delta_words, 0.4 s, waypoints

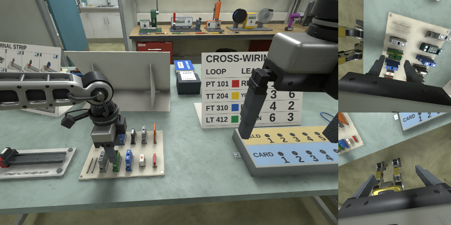R 168 159 169, 0 100 0, 100 0 -6, 110. L -160 387 327, 0 100 0, -6 0 100, 54. Base. Camera 466, 0 60 80, 100 0 0

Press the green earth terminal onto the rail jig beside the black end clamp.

R right 0 L down 12 tipaway 0 B500500500
